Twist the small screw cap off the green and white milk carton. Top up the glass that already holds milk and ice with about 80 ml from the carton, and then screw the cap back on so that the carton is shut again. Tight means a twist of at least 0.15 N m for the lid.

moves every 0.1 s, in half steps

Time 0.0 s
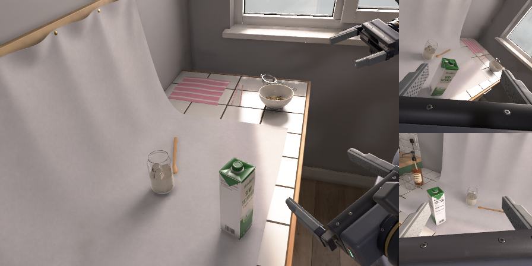C535 R587585450405523481477484596110e711578424 L539587339464522591582461542110e630547309

hold
R498500499 L500500500499500502500
R496502499 L499500502497502503500
R490504497501498498500 L498502506493506510500
R483508495501496498500 L496506511487510521495
R469516492501494498500 L492510519476518539500
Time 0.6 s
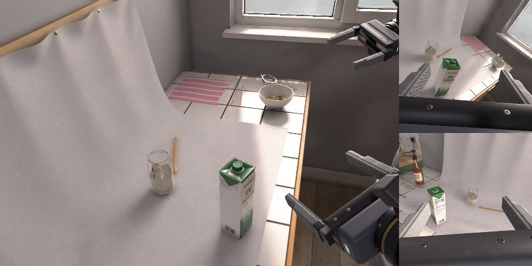C535 R585586450405524480475484596110e709576426 L539588340466524591587470540105e629547308

R454524488499492496500 L490514526465526554496
R438532483500488492500 L487520534457532566500
R427538478500486492500 L486522538454536574496
R420544475500484492500 L486522540450538581500
R418548475501484490500 L484522537448538580495
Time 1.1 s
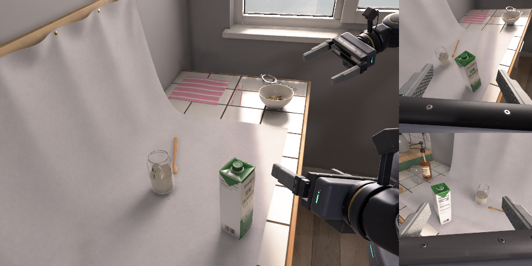C535 R568595445410529469464486592110e696566443 L536593349473541587592538511097e627547304

R418552473503484490500 L482522536450540581500
R420556469503484490500 L482522536451546579496
R425558466501484490500 L484520537452554573500
R427562465501482490500 L487520536453562569496
R434566463501482490500 L489520536457566566500
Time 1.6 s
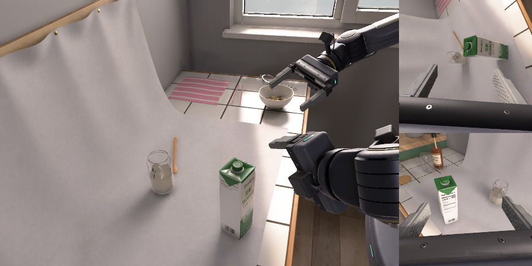C535 R547610436419538456448489585110e663552452 L531599359475560576537579451084e621548299

R441570461501482490500 L487522536455568564496
R447574456501482490500 L487520536455568564500
R451578456501484490500 L486520533455568564496
R460580454501484490500 L487518534458570562500
R465582451501482490500 L488518538459576558496
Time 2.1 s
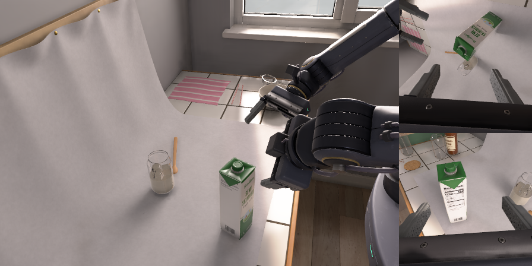C535 R534628426430546445436493576110e625547440 L528604367480575563463554424076e608548297

R469580453500482492500e384530468 L488516538463580551500
R472578456500484492500 L489514536466584544496
R475572459500486492500 L491514535464588541500
R480560464500488494500 L489514534465588539496
R487544473501492496500 L489514534465588539500
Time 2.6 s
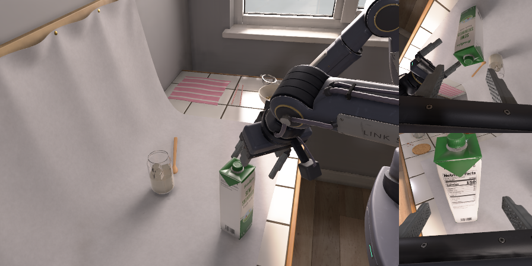C535 R525651413444552435424499565110e599556434 L523609378489588546402499478064e590549301

R493530481501494496500 L487514534465588539495
R497518491 L489516536468592536500e426520529
R499510496501498498500 L489516536470594528496
L487520534473596519500
L491520537475600513496
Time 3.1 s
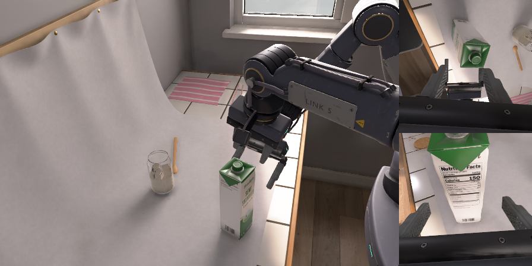C535 R524656411447553434422500562110e594559432 L520613387493596528419477555055e570555309

L489522536478600510500
L489522536478602510497
L490520532478596510500
L489518528479588508500
R503498499 L490514524483572507500
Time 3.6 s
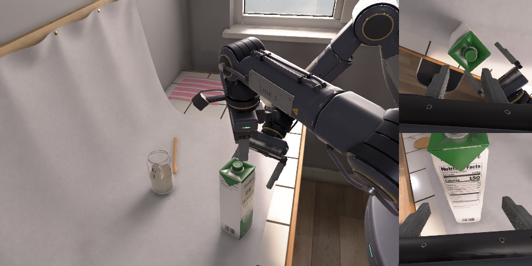C535 R524656411447553434422500562110e594559432 L516619396502600507503493600048e554565324

L493510517487552507500
L497506510492534504500
L501502504497518503503
L501500503499506502500
L502498501500502500500
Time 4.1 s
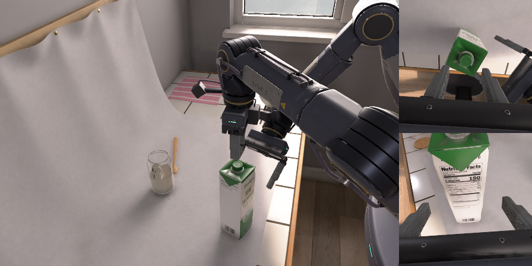C535 R524656411447553434422500562110e595559432 L515621399500600500531500595048e552567330

hold
L503498499500500500503
L503498499500500500495
hold
hold
L502500501500500500505
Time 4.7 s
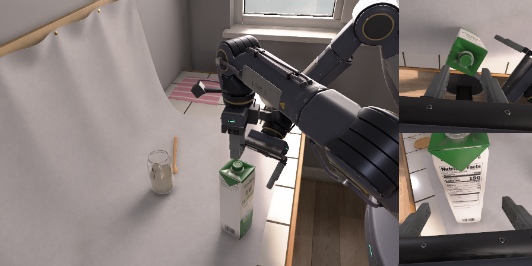C535 R524656411447553434422500562110e594559432 L515621399500600500532500595046e551568330

hold
hold
R503498499 L501498498
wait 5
R501500498 L503500499
R499502496 L503502499
R491506489 L503508499
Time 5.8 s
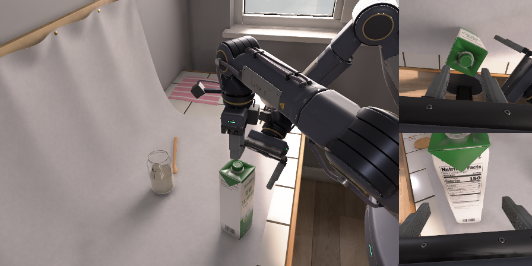C535 R524656410447553434422500562110e594559432 L514621399500600500532500595046e551568330

R483514480500500500496 L502516501500500500503
R476522470 L502528501
R470528461500502500485e463526476 L502536501500500500496
R467532458e461530471 L503538499
R469530459499500502494 L501536498500498500495
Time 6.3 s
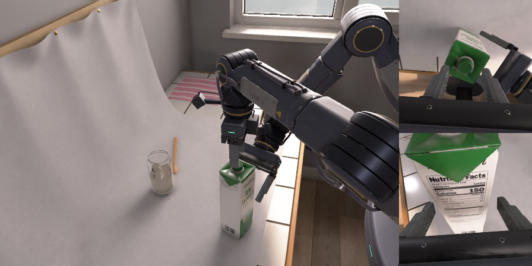C535 R516662402447553434422501563095e587564427 L514629399501600500532500595048e550569330

R477524468 L501530498
R486516479 L502522501
R491508487 L504512501
R496502492
L503500499
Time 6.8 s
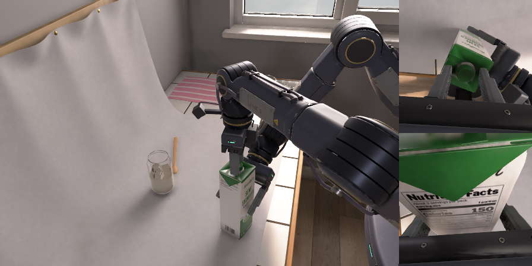C535 R512666397447553434422500563089e582568425 L514634399501600500531500595041e549570329

R502500501500500500503
hold
R502500501500500500466 L502498501499500502472
R503498499
hold
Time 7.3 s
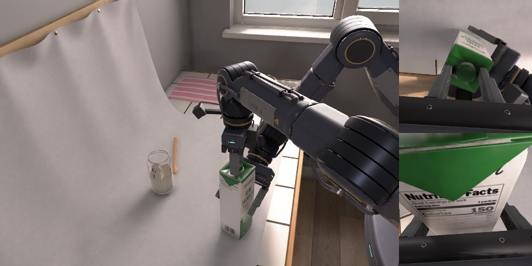C535 R512667397447553434422500563092e582568425 L514634399500600500531500595036e549570329

hold
hold
hold
hold
hold
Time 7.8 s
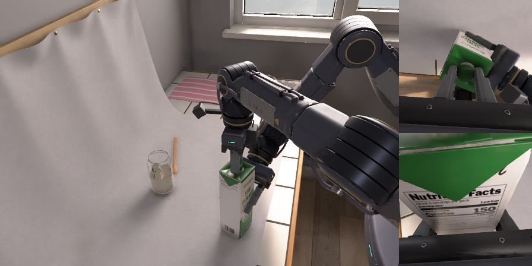C535 R512667396447553434422500562067e582568425 L514634399500600500531500595026e549570329

hold
hold
L503498499500486500500
L503498499500466500500
L503498499500440500500
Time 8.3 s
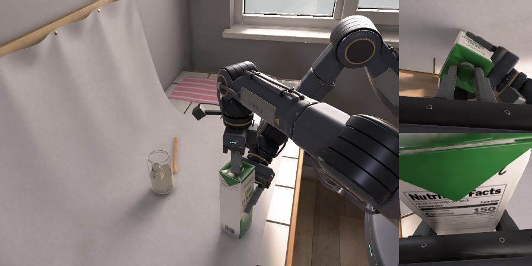C535 R512667396448553433421500562067e582568425 L514634399500600500525500597026e549570330

L503498499500420500500
L503498499500404500500
L502498501500392500500
L502498501500390500500e510490509
L502498501500386500500
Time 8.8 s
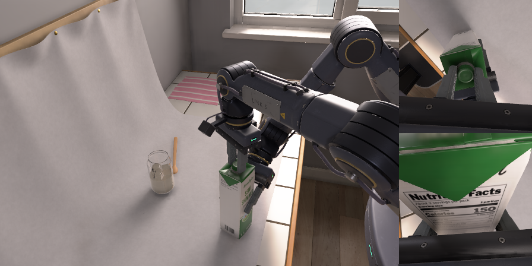C535 R512667397447553433422500562067e582568425 L514634399500600500439500579026e553566332

L503498499500386500500
L502498501500388500500
L502498501500386500500
L502498501500388500500
L502498501499388502500
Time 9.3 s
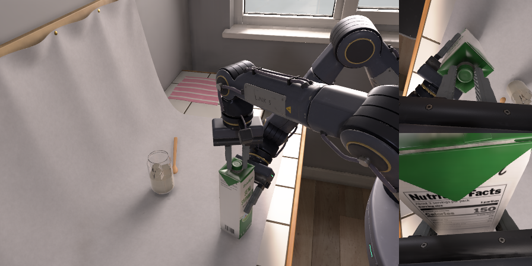C535 R512667397447553433422501563067e582568425 L514634399501600500401501489026e557563335

L502498501499386502500
L500498500499388502500
L500498500501386503500
L500498500501388503500
R502498501 L501498498500388500500
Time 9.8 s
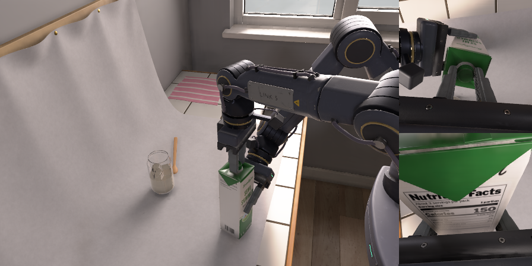C535 R512667397447553433422501563067e582568425 L514634399500600500458500409026e562559339

L501498498500386500500
L501496498499388502500
L501496498499386502500
L501496498500388500500
L501496498498386499500e512498516
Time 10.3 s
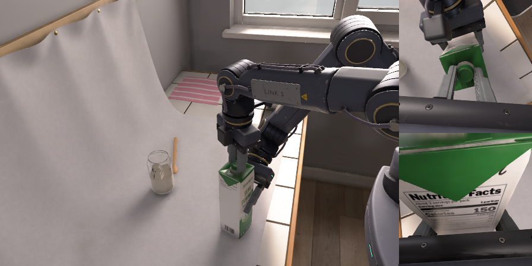C535 R512667396447553434422501562067e582568425 L514634399500600501556500417026e567557344

L501496498498388499500
L501494498500386500500
L503490499500390500500
L503488499498412499500
L503492499498436499500
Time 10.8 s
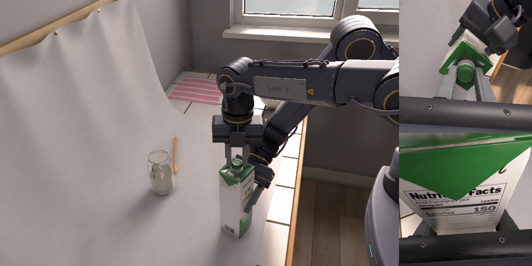C535 R512667397447553434422500562067e582568425 L514632399500600500600500499026e571556348

L503496499500458500500
L503496499499476502500
L503498499500490500500
L503500499500496500500
hold
